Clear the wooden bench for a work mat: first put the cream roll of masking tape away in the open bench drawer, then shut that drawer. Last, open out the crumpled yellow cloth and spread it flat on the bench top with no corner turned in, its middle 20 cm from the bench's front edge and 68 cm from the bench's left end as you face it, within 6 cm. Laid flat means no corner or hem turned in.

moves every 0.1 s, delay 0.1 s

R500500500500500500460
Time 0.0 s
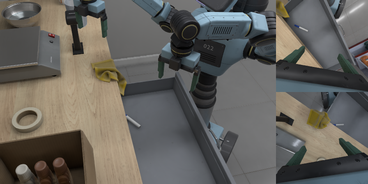C544 R451640478500600500584500446110e477614543 L530651417501600500584500446110e598613440

R498502497499502500460
R494505493496506500460e493508499
R490509489494511500460e491511500
R487512487492514499468
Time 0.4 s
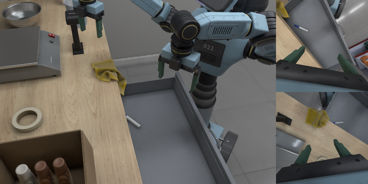C544 R450641476500600496580498440069e475616543 L530651417500600500584500446110e598613440

R486513484492515499500
R486513483491515499500
R485513483491516500500e491512501
R485512484491516500500e491513501
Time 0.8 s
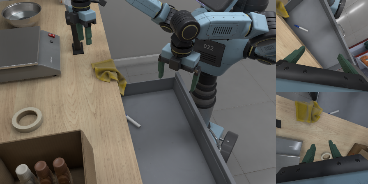C544 R443647469498598482562487423044e471621542 L530651417500600500584500446110e598613440

R485513485491515499500e493510501
R485513484491515499500
R485513484491516500500
R485513484491516500500e493512501
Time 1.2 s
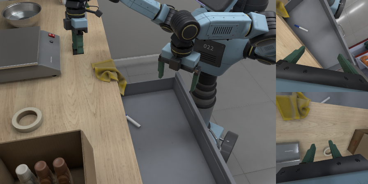C544 R436653462494595470542475413044e469625543 L530651417500600500584500446110e598613440

R484512484491515499500e492513499
R484512484491515499500
R484512485491515500500
R485512485491515500500
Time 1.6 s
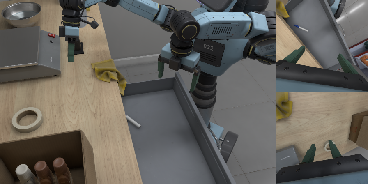C544 R430658456487591461523465409044e467629542 L529651417500600500584500446110e598613440

R484512485491516500500
R484513485491516499500
R484512485491515499500
R484512485492515500500
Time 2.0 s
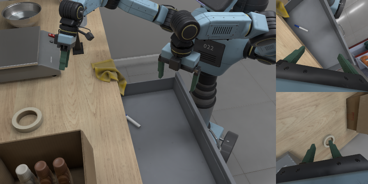C544 R423663449478586453501453412044e465632542 L530651417500600500584500446110e598613440

R484512485492515500500
R484512485491515499500e497510493
R484512485491516499500
R483512486491516500500
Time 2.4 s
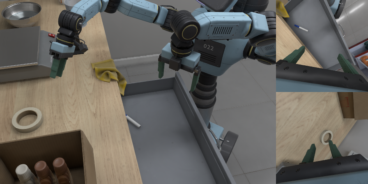C544 R415670442466579449478441422044e464636537 L529651417500600500584500446110e598613440

R484511486491515500500
R484511486491515500500e498511489
R485512487491516500500
R485512488491516499500
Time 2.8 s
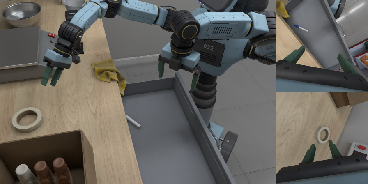C544 R407675435454572448461431438044e464639532 L529651417500600500584500446110e598613440

R485511488492515499500
R485512487492514500500
R481519484494510500500
R474526478
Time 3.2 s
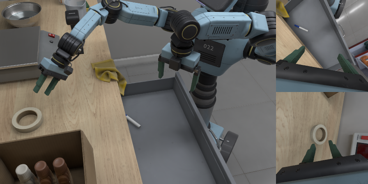C544 R400681430445567451450426455044e465643523 L530651417500600500584500446110e598613440

R474527478500501500500
R481522482
R489512490
R496505497
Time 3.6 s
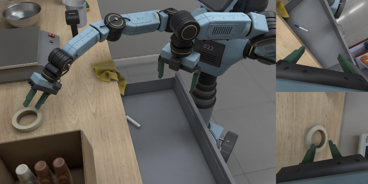C544 R392690422444567451449426456044e470655507 L530651417500600500584500446110e598613440

hold
hold
hold
R500502499
R500505499
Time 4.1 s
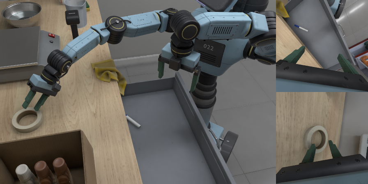C544 R392691422444567451450426456044e470655507 L530651417500600500584500446110e598613440

R500506499
R500505499
hold
hold
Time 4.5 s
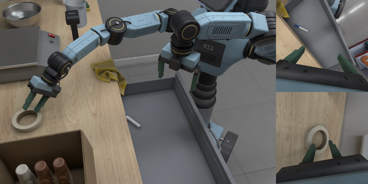C544 R392693421444567451450426456044e470657506 L530651417500600500584500446110e598613440

R500499500
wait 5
R500501500
hold
R500501500
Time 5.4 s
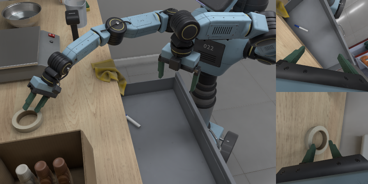C544 R392693421444567451450426456044e470657506 L530651417500600500584500446110e598613440

hold
R500501500
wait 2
R502501501
R508502507503500497500
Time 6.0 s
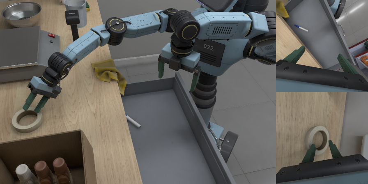C544 R392693421444567451450426456044e470656507 L530651417500600500584500446110e598613440

R514503513506500493500
R518504516508501491500
R520505518509501490500
R521506518510500489500
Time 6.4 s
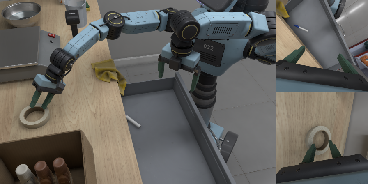C544 R400694428453578459441437449043e467651513 L530651417500600500584500446110e598613440

R520506519511500488500
R521506519511500487500
R521506519511500487500
R521506519512500487500
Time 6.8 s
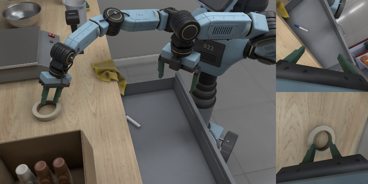C544 R409696436468591473431458441043e467649514 L530651417500600500584500446110e598613440

R522505519512500487500
R523505520511500487500
R522504519510500489500
R517503515508500491500
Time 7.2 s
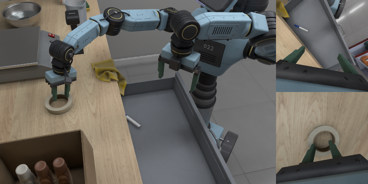C544 R418697445486598488426482436044e468648513 L530651417500600500584500446110e598613440

R512501510505500494500
R506501505503500497500
R502500502501500499500
hold
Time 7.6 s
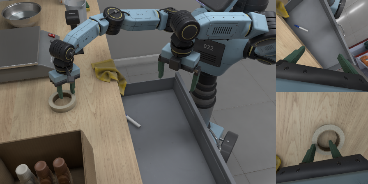C544 R422698448492599493425490435044e468648514 L530651417500600500584500446110e598613440

hold
R505498505
R511498510
R510503510
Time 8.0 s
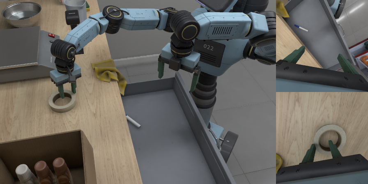C544 R424697450492599493425489435044e466646518 L530651417500600500584500446110e598613440

R507510506
R504514502
R501513501
R500508501
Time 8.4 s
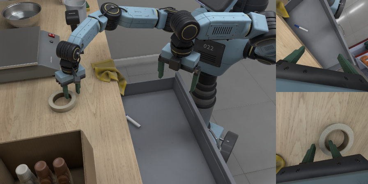C544 R426702451492599493425489435044e464648522 L530651417500600500584500446110e598613440

R500503500
hold
hold
R500500500500500500460
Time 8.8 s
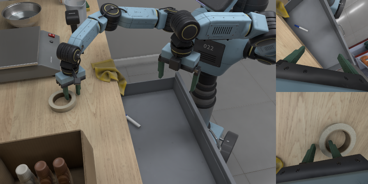C544 R426703451492599493425489435044e464648522 L530651417500600500584500446110e598613440

R500500500500500500460
R500500500500500500460
R500500500500500500473
hold
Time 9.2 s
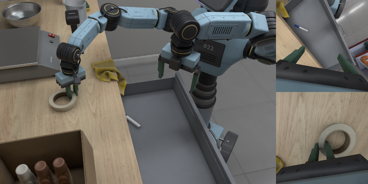C544 R426703451492599493425490435019e464648522 L530651417500600500584500446110e598613440

hold
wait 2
R501496500500504500500 L504504502500501500460
R502491499500509500500 L509508505500501500460
R503485499499513500500 L515511508500501500460
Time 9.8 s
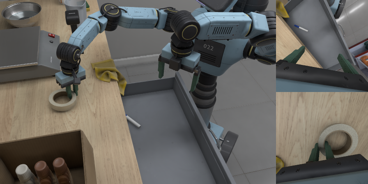C544 R426703451492599494423490437018e464648522 L530652417500600500584500446110e599613440

R504482499499516500500 L518514510500502500460
R505481499500518500500 L520517511500502500460
R508483499500518500500 L522519511500502500460
R512485498500517501500 L523519512500503500460e526492496
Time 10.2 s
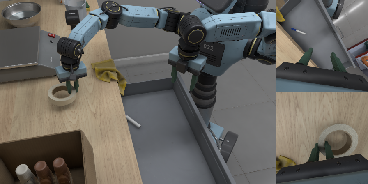C544 R428695451491599496409490459018e466643521 L539659422500600500583499444046e613608436

R517488497500516501500 L523518513501503500461e524493498
R531491493500512500500 L522518512501502500500
R545494490500507500500e505485501 L522519511500502500500
R551497488500505500500 L523519512500502500500
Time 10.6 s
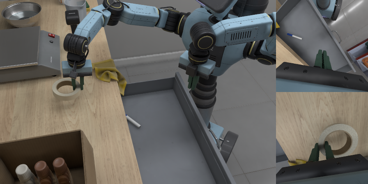C544 R439690449490599498403489479018e467638522 L548668427500600500580500441000e623605435

R552500489500505499500 L523518512500503500500
R551502489500504499500 L522519511
R551502489500504500500 L522519512501502500500
R552501488500505500500 L522518512501503500500e518505492
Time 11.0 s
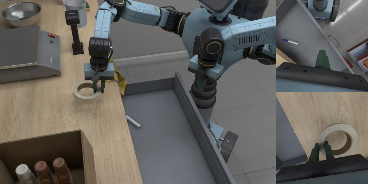C544 R459690444490599499402489485018e469635520 L557675431500600500578500438000e630605434

R552501488500505500500 L522519512500503500500e517507490
R551502489500504500500 L521521511500502500500
R551502489500504499500 L519522510500502500500
R551501489499505499500e519491480 L517524509500503500500
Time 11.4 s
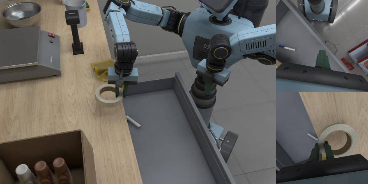C544 R481691439489599500401489492018e474631513 L567684436500600500576500435000e638607430

R551501489500505500500e521491479 L516526508
R551501489500504500500e523492477 L514527508500502500500
R551502488500504500500 L511528506e499510490
R550504489500505500500 L508529505e496516485
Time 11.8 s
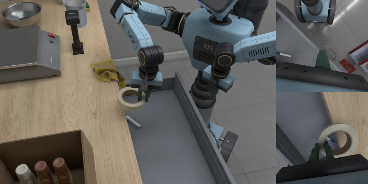C544 R507692434489599500401489500018e486627501 L574697440500600500573500432000e640611427

R550508489500505500500 L505530503501500500500e492514488
R547516489499505500500 L503531502e489513489
R543525491499505500500 L501531502e488519485
R534535492500503499500 L500531501e489523483
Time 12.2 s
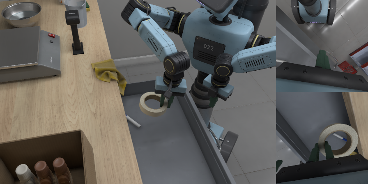C544 R528697429489599501401489508018e498628490 L576710442500600500573500432000e636618421

R524543494 L500531500e490527483
R513548497 L499531500e490528484
R505551500 L498530500e491529484
R502551500 L498527500e491526487
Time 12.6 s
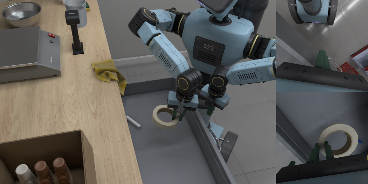C544 R537717427490599501401490509018e502638483 L576724442500600500573500432000e631630414

R500549500 L499524500e494523490
R500539501 L500518500e497519492
R500527501 L500512500e499515494
R500513500
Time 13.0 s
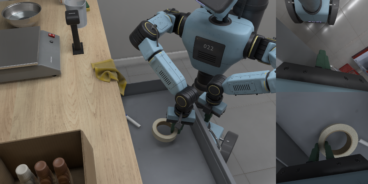C544 R538736427490599501401490509018e503647479 L575733442500600500573500432000e630639410

hold
L500500500
hold
R500500500
R500502500
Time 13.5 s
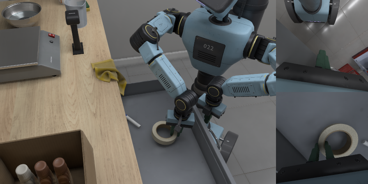C544 R538738427490599501401490509018e503648479 L575734441500600500573500432000e630639410

R500505500
R500506500
R500505500
R500505500
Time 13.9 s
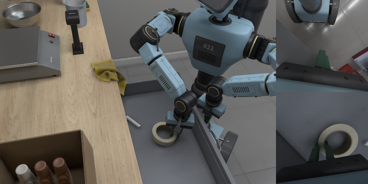C544 R537740427490599501401490509018e503650478 L575734441500600500573500432000e630639410

R500505500
R500505500
R500500500
hold
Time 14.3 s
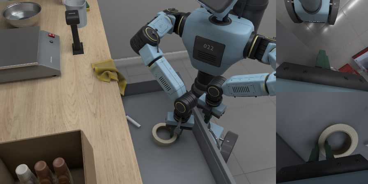C544 R538741427490599501401490509018e503650478 L575734442500600500573500432000e630639410

hold
hold
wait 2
R499500500500500500517
R499498500
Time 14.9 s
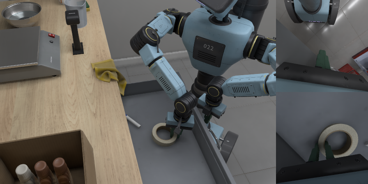C544 R537741427490599501401490509018e503650478 L575734442500600500573500432000e630639410

R500492500
R501483500
R500469500
R500456500
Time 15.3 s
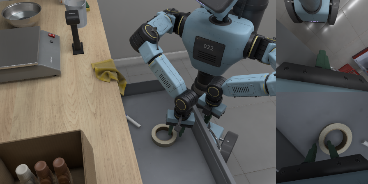C544 R538736427490599501401490509035e503648479 L575734442500600500573500432000e630639410

R499447499
R500445500
R498445501
R495446504500501501500
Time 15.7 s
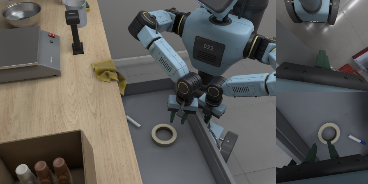C544 R537710427490600501401490509035e501634485 L575734441500600500573500432000e630639410

R487451511500503500500
R477458519500506499500
R468470526500510499500e476479533
R462482532500513499500
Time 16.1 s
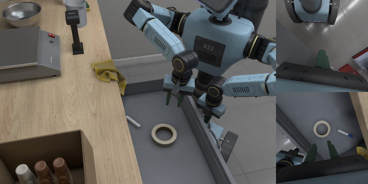C544 R528692435491600501402491518035e494624497 L575734442500600500573500432000e630639410

R459491534499514499500
R458496535499513499500
R458497535500513499500
R458497535500513499500e475500544
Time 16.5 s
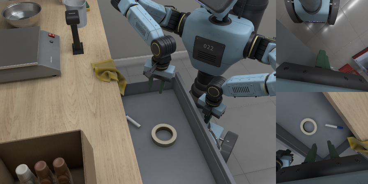C544 R510689450493600501408493538035e480622515 L575734442500600500573500432000e630639410

R458497535500513499500e477502545
R458497535500513499500e478506545
R458497535499513499500e481509546
R458498535499513499500e484512546
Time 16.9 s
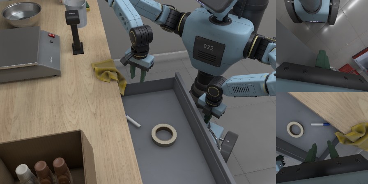C544 R491687465495600501417495556035e470624536 L575734442500600500573500432000e630639410

R458498535500512499500e483520544
R457498534500513499500e484526541
R457501534500513499500
R458504535500513500500
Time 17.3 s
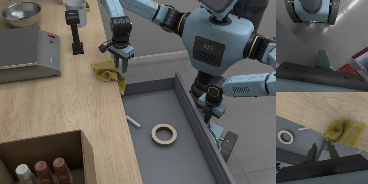C544 R472687481498600501429498571035e464634555 L575734442500600500573500432000e630639410

R459507535500513500500e493530536
R458511534500513499500
R458514533500513499500
R462515532500512499500
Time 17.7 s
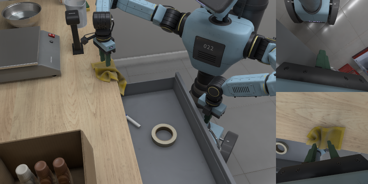C544 R456691494499600500443499582035e462644567 L575734442500600500573500432000e630639410

R470513526500510500500
R478510518501507500500
R488505508501503500500
hold
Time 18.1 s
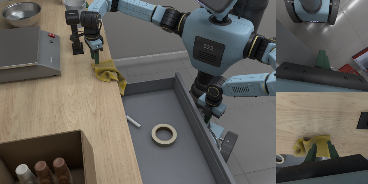C544 R444696505500600501454500589035e462654576 L575734442500600500573500432000e630639410

R500500500
hold
R500501500
R500508499500501500500
R501516499
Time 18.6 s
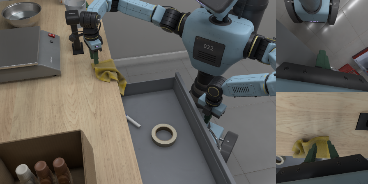C544 R444697504500600501454499589035e462654576 L575734442500600500573500432000e630639410

R501519499500501500500
R500517499
R500510499499501500500
hold
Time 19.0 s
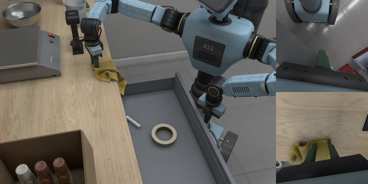C544 R444704504500600501456500590035e462656576 L575734442500600500573500432000e630639410

hold
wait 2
R500503500
R500505500
R500505500
